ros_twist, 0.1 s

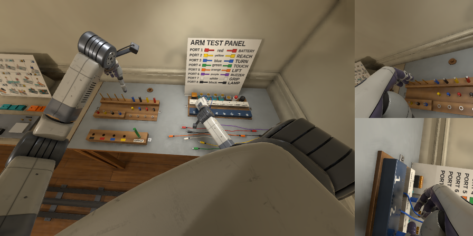R 498 -455 60, 16 -76 -63, 98 18 3, 11, tips 18 29 106, 17 66 108, 7 44 74, -10 40 66, -21 39 59. L 625 -13 356, 0 0 -100, -100 0 0, 96, tips 15 12 123, 21 -106 124, 4 -106 125, -13 -107 122, -28 -104 102. Base. Camera 112 -32 741, 48 -25 -84, -46 -89 0

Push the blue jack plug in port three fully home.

right_twist: {linear: {x: -0.050, y: 0.021, z: 0.014}, angular: {x: -0.07, y: -0.05, z: 0.63}}
right_gripper: {position: 0.011}
right_thumb: {thumb_x: 0.000, thumb_y: 0.000, thumb_z: 0.000}
right_index: {index_x: 0.000, index_y: 0.000, index_z: 0.000}
right_middle: {middle_x: 0.000, middle_y: 0.000, middle_z: 0.000}
right_ring: {ring_x: 0.000, ring_y: 0.000, ring_z: 0.000}
right_little: {little_x: 0.000, little_y: 0.000, little_z: 0.000}
left_twist: {linear: {x: 0.000, y: 0.000, z: 0.000}, angular: {x: 0.00, y: 0.00, z: 0.00}}
left_gripper: {position: 0.096}
left_thumb: {thumb_x: 0.000, thumb_y: 0.000, thumb_z: 0.000}
left_index: {index_x: 0.000, index_y: 0.000, index_z: 0.000}
left_middle: {middle_x: 0.000, middle_y: 0.000, middle_z: 0.000}
left_ring: {ring_x: 0.000, ring_y: 0.000, ring_z: 0.000}
left_little: {little_x: 0.000, little_y: 0.000, little_z: 0.000}
cmd_vel: {linear: {x: 0.000, y: 0.000}, angular: {z: 0.00}}
